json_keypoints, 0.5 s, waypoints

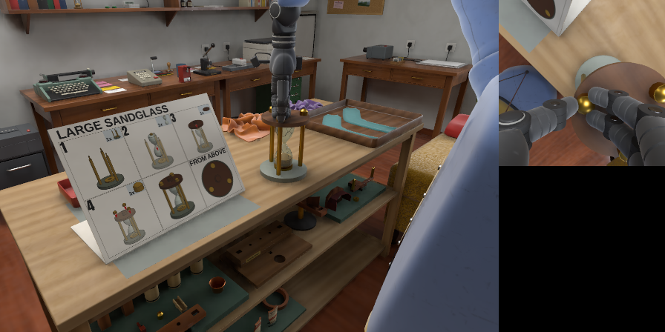R 600 -125 216, 0 0 -100, 67 -74 0, 10, tips 0 -16 176, 15 17 178, -15 16 178. Base. Camera 25 578 493, 63 -64 -44, -71 -70 -1
{"arm": {"points": [600.0, -125.9, 335.9, 590.0, -114.3, 215.9, 610.2, -136.6, 215.8], "thumb": [0.0, -15.9, 176.3], "index": [15.2, 16.7, 177.8], "middle": [-15.2, 16.5, 177.7]}, "base": [0.0, 0.0, 0.000]}

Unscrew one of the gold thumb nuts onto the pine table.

{"arm": {"points": [598.4, -126.9, 337.9, 589.4, -123.1, 217.8, 607.9, -130.7, 217.9], "thumb": [0.0, -2.1, 170.4], "index": [15.2, 6.4, 173.9], "middle": [-15.2, 6.0, 174.2]}, "base": [0.0, 0.1, 0.000]}
